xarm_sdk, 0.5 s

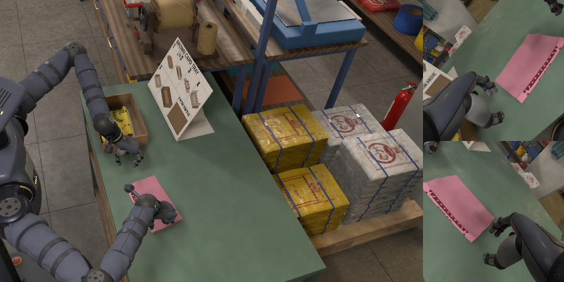R 502 -204 940, -14 -2 -99, 87 47 -13, 43, tips 15 17 124, 23 76 126, 6 76 126, -10 40 66, -21 39 60. L 457 89 949, -13 2 -99, -98 18 13, 42, tips 15 -18 124, 24 -75 125, 7 -75 125, -10 -41 66, -21 -40 59. Base. Camera 245 -1033 2270, 31 62 -72, 93 -34 11
right.set_servo_cartesian([501.6, -203.9, 939.7, -172.4, -2.7, 118.0])
right.set_gripper_position(385)
right.move_thumb(15.0, 17.5, 124.5)
right.move_index(23.5, 76.1, 125.6)
right.move_middle(5.9, 75.8, 125.6)
right.move_ring(-9.7, 40.1, 65.7)
right.move_little(-21.2, 38.7, 59.6)
left.set_servo_cartesian([456.8, 89.4, 948.8, 172.5, 0.0, -100.2])
left.set_gripper_position(375)
left.move_thumb(15.2, -17.7, 124.4)
left.move_index(23.6, -75.0, 125.3)
left.move_middle(6.7, -75.2, 125.1)
left.move_ring(-9.9, -40.7, 65.9)
left.move_little(-21.0, -39.5, 59.1)
base.move(0.0, 0.0, 0.0)

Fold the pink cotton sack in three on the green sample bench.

right.set_servo_cartesian([514.9, -158.1, 894.6, -182.1, -1.0, 111.3])
right.set_gripper_position(231)
right.move_thumb(14.5, 21.4, 124.3)
right.move_index(23.9, 72.1, 125.1)
right.move_middle(5.9, 72.8, 125.6)
right.move_ring(-9.9, 40.1, 65.7)
right.move_little(-21.4, 39.5, 59.5)
left.set_servo_cartesian([474.8, 46.8, 895.5, 181.7, -0.6, -89.0])
left.set_gripper_position(201)
left.move_thumb(15.3, -21.1, 124.6)
left.move_index(23.4, -72.7, 125.9)
left.move_middle(6.4, -72.1, 125.7)
left.move_ring(-9.8, -40.2, 66.5)
left.move_little(-21.0, -39.5, 60.0)
